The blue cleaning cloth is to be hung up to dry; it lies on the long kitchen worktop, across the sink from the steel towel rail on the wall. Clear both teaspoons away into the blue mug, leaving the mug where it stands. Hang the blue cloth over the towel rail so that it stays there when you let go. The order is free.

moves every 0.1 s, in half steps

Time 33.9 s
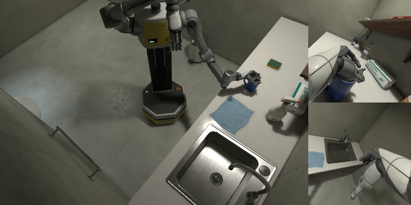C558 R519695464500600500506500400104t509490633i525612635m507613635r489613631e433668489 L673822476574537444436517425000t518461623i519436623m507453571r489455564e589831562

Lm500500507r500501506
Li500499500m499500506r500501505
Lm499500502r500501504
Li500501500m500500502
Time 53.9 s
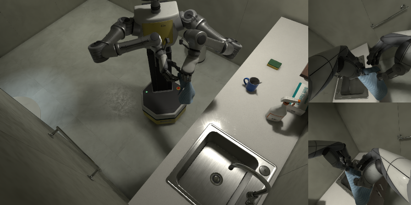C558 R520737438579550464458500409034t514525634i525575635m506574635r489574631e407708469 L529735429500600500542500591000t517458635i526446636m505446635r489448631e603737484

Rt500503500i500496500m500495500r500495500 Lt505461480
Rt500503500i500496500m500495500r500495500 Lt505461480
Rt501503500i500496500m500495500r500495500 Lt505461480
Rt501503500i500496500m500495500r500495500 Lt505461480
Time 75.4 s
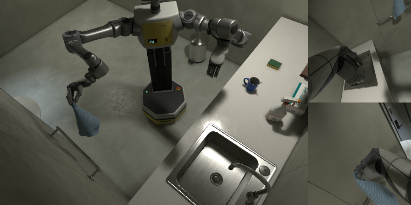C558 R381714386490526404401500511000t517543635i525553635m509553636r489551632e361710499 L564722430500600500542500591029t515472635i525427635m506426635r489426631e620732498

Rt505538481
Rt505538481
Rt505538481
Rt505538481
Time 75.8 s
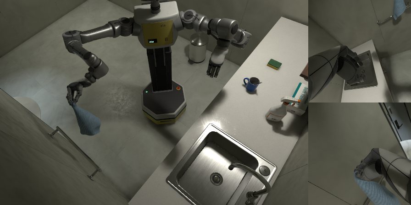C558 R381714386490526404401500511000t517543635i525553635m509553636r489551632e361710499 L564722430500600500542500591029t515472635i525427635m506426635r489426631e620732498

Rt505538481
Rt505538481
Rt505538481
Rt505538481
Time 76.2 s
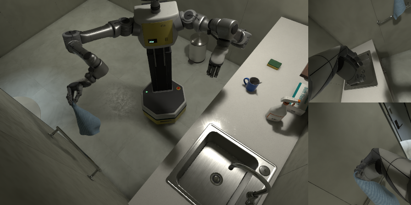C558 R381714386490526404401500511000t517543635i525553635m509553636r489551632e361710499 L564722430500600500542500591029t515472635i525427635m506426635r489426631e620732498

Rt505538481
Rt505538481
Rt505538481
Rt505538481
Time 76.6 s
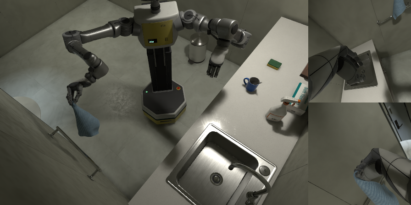C558 R381714386490526404401500511000t517543635i525553635m509553636r489551632e361710499 L564722430500600500542500591029t515472635i525427635m506426635r489426631e620732498

Rt505538481
Rt505538481
Rt505538481
Rt505538481
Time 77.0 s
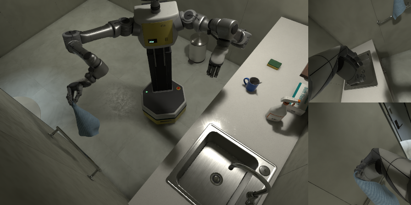C558 R381714386490526404401500511000t517543635i525553635m509553636r489551632e361710499 L564722430500600500542500591029t515472635i525427635m506426635r489426631e620732498

Rt505538481
Rt505538481
Rt505538481
Rt505538481
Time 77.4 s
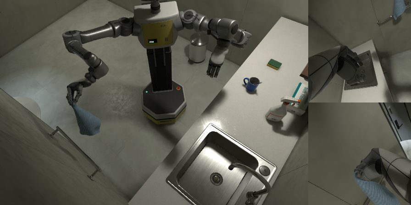C558 R381714386490526404401500511000t517543635i525553635m509553636r489551632e361710499 L564722430500600500542500591029t515472635i525427635m506426635r489426631e620732498

Rt505538481
Rt505538481
Rt505538481
Rt505538481
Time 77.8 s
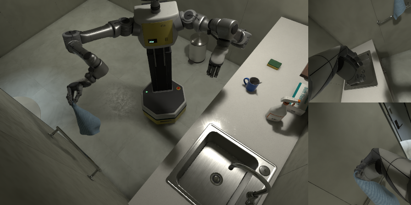C558 R381714386490526404401500511000t517543635i525553635m509553636r489551632e361710499 L564722430500600500542500591029t515472635i525427635m506426635r489426631e620732498

Rt505538481
Rt505538481
R498498499t505538481
R485498487t505538481
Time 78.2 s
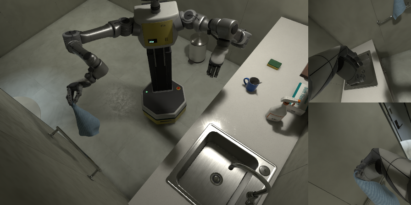C558 R381714385490526404401500511000t517543635i525553635m509553636r489551632e361710499 L564722430500600500542500591029t515472635i525427635m506426635r489426631e620732498

R471500472t505538481
R457500457t505538481
R450500446t505538481
R447500444t505538481
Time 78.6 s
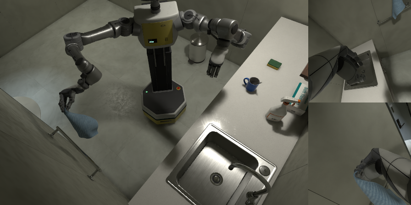C558 R371715375490526404401500511000t517543635i525553635m509553636r489551632e362712496 L564722430500600500542500591029t515472635i525427635m506426635r489426631e620732498

R447500444t505538481
R449500445t505538481
R447498447t505538481
R449498448t505538481
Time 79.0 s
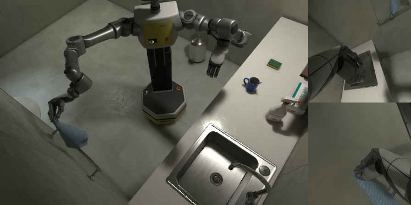C558 R360715362490526404401500511000t517543635i525553635m509553636r489551632e366714491 L564722430500600500542500591029t515472635i525427635m506426635r489426631e620732499

R451500449t505538481
R455504453t505538481
R461508459t505538481
R468514469t505538481
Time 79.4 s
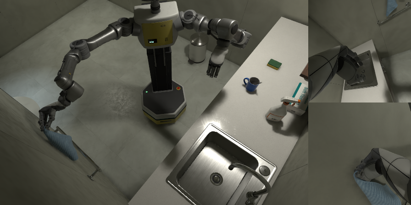C558 R351717352490526404401500510000t517543635i525553635m509553636r489551632e373716484 L564722430500600500542500591029t515472635i525427635m506426635r489426631e620732499

R475522479t505538481
R483536493t505538481
R488548503t505538481
R486556512t505538481
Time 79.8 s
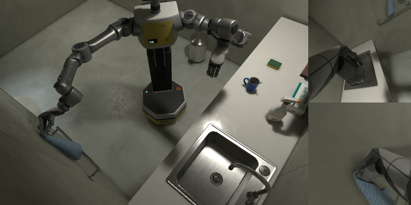C558 R347725350490526404401500511000t517543635i525553635m509553636r489551632e374720482 L564722430500600500542500591029t515472635i525427635m506426635r489426631e620732499

R485558517t505538481
R483560520t505538481
R482562521t505538481
R478564523t505538481
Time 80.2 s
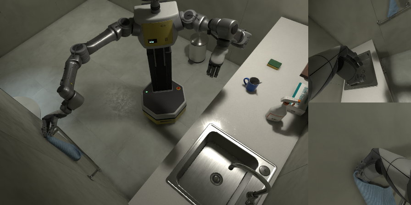C558 R343739353490525404401500511000t517543635i525553635m509553636r489551632e369725485 L564722430500600500542500591029t515472635i525427635m506426635r489426631e620732499

R477564525t505538481
R477564525t505538481
R477564525t505538481
R477566525t505538481
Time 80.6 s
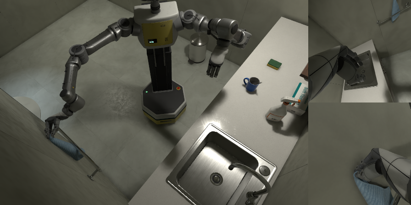C558 R338753358490525404401500511000t517543635i525553635m509553636r489551632e364731489 L564722430500600500542500591029t515472635i525427635m506426635r489426631e620732499

R476564527t505538481
R476564527t505538481
R478562523t505538481
R482552521t505538481
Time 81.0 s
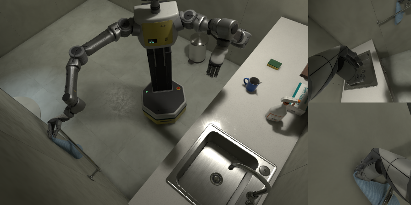C558 R333767362490526404401500511000t517543635i525553635m509553636r489551632e361736492 L564722430500600500542500591029t515472635i525427635m506426635r489426631e620732499

R487536518t505538481
R495518511t505538481
Rt505538481
Rt505538481
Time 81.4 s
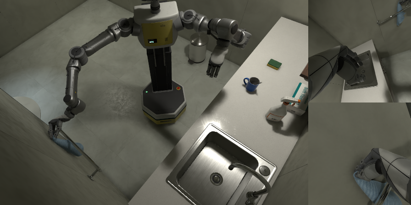C558 R331771364490526404401500511000t517543635i525553635m509553636r489551632e360738493 L564722430500600500542500591029t515472635i525427635m506426635r489426631e620732499

Rt505538481
Rt505538481
Rt505538481
R502494504t505538481
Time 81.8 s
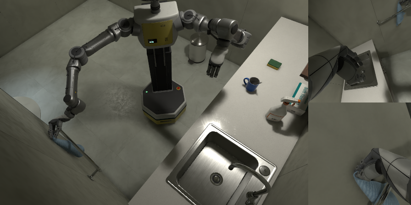C558 R331771363490526404401500511000t517543635i525553635m509553636r489551632e360738493 L564722430500600500542500591029t515472635i525427635m506426635r489426631e620732499

Rt505538481
Rt505538481
Rt505538481
Rt505538481
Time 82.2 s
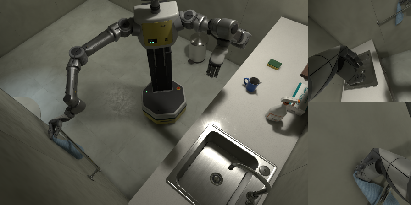C558 R331770364490526404401500511000t517543635i525553635m509553636r489551632e360738493 L564722430500600500542500591029t515472635i525427635m506426635r489426631e620732499

Rt505538481
Rt505538481
Rt505538481
Rt505538481
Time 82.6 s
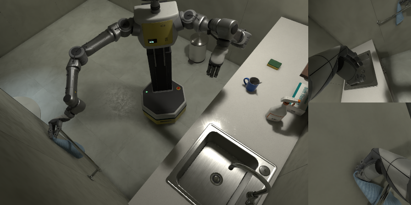C558 R331770364490526404401500511000t517543635i525553635m509553636r489551632e360738493 L564722430500600500542500591029t515472635i525427635m506426635r489426631e620732499

Rt505538481
Rt505538481
Rt505538481
Rt505538481
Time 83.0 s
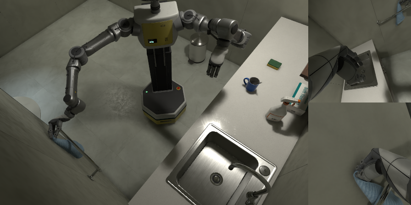C558 R331770364490526404401500511000t517543635i525553635m509553636r489551632e360738493 L564722430500600500542500591029t515472635i525427635m506426635r489426631e620732499

Rt505538481
Rt505538481
Rt505538481
Rt505538481
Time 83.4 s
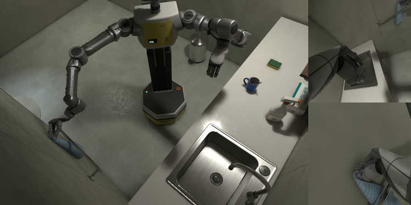C558 R331770364490526404401500511000t517543635i525553635m509553636r489551632e360738493 L564722430500600500542500591029t515472635i525427635m506426635r489426631e620732499

Rt505538481
Rt505538481
Rt505538481
Rt505538481
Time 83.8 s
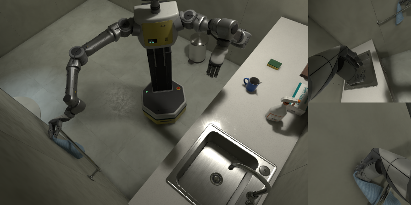C558 R331770364490526404401500511000t517543635i525553635m509553636r489551632e360738493 L564722430500600500542500591029t515472635i525427635m506426635r489426631e620732499

Rt505538481
Rt505538481
Rt505538481
Rt505538481
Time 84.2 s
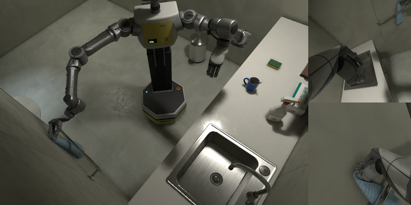C558 R331770364490526404401500511000t517543635i525553635m509553636r489551632e360738493 L564722430500600500542500591029t515472635i525427635m506426635r489426631e620732499

Rt505538481
R507498510t505538481e506490492
R519500521497500500500t505538481e502476497
R531502535493500500500t505538481e502458501 L502498504
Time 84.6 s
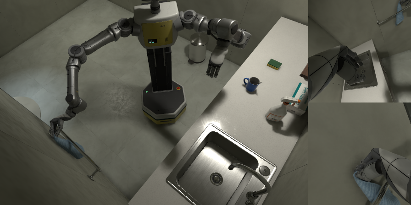C558 R333771366490524404401500511000t517543635i525553635m509553636r489551632e359735494 L563722429500600500542500591029t515472635i525427635m506426635r489426631e620732498

R543504546490500500500t505538481e510438497
R544510555492500501500t505538481e516430495
R544516555493500502500t505538481e526436484
R542524551494502501500t505538481e531448481
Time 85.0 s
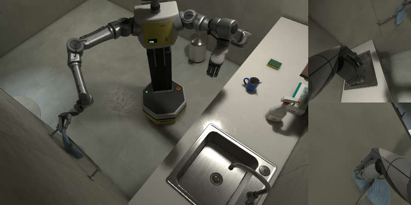C558 R342774377490518402401500510000t517543635i525553635m509553636r489551632e361722494 L564722430500600500542500591029t515472635i525427635m506426635r489426631e620732499

R540530547t505538481e532464476
R536540542t505538481e532478474
R531548535500500500500t505538481e534494468
R523556527t505538481e538506461
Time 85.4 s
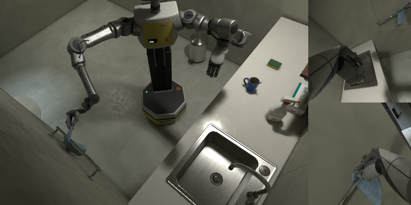C558 R349783385490517402401500510000t517543635i525553635m509553636r489551632e366716490 L564722430500600500542500591029t515472635i525427635m506426635r489426631e620732498

R515562516t505538481e543520455
R508566506t505538481e539534457
R503566502t505538481e536540462
R499562502t505538481e534544463
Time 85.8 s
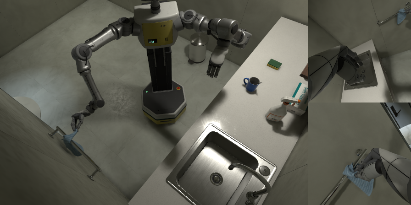C558 R350797385490517402401500510000t517543635i525553635m509553636r489551632e373721483 L564722430500600500542500591029t515472635i525427635m506426635r489426631e620732498

R496556499t505538481e534542468
R495552496t505538481e530544472
R496550495t505538481e525550476
R495548494t505538481e527550477
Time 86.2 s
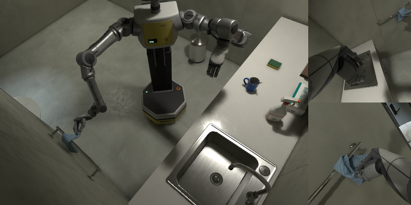C558 R349808384490517402401500510000t517543635i525553635m509553636r489551632e379730477 L564722430500600500542500591029t515472635i525427635m506426635r489426631e620732499

R492548494t505538481e524552481
R492548494t505538481e523554482
R494548495t505538481e522554487
R494540495t505538481e522552487
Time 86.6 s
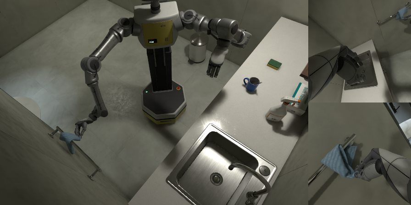C558 R347819382490517402401500510000t517543635i525553635m509553636r489551632e383740474 L564722430500600500542500591029t515472635i525427635m506426635r489426631e620732498

R495534496t505538481
R497524500t505538481
Rt505538481
Rt505538481
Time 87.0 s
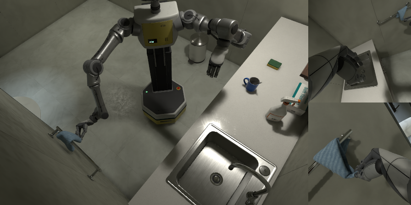C558 R347823381490517402401500510000t517543635i525553635m509553636r489551632e385745473 L564722430500600500542500591029t515472635i525427635m506426635r489426631e620732499

Rt505538481
Rt505538481
Rt505538481
R500498500t505538481
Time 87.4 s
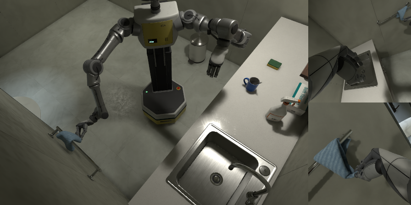C558 R346823381490517402401500510000t517543635i525553635m509553636r489551632e384745473 L564722430500600500542500591029t515472635i525427635m506426635r489426631e620732499

Rt505538481
R499498502t505538481
Rt505538481
Rt505538481
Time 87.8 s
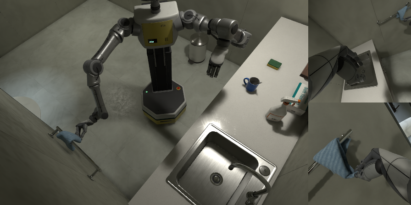C558 R346823381490517402401500510000t517543635i525553635m509553636r489551632e385746473 L564722430500600500542500591029t515472635i525427635m506426635r489426631e620732499

Rt505538481
Rt505538481
Rt505538481
Rt505538481
